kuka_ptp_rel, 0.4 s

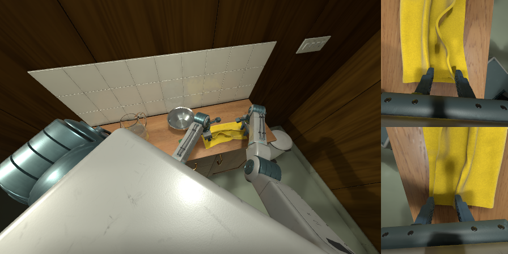R joints 43 -17 40 -13 -84 -121, 699 -31 852, 0 0 -100, 72 70 0, 39. L joints 6 -6 98 6 -92 -46, 534 156 858, 20 -21 -96, -73 -69 0, 40. Torso joints 895. Camera 116 39 1594, 48 29 -83, 52 -85 0

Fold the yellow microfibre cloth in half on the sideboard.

R: PTP_REL {A1 -3.74, A2 0.76, A3 6.15, A4 -0.18, A5 -2.19, A6 -1.38}
R: GRIP(32.8)
L: PTP_REL {A1 -4.30, A2 -2.98, A3 2.70, A4 -0.77, A5 2.75, A6 -2.66}
L: GRIP(39.9)
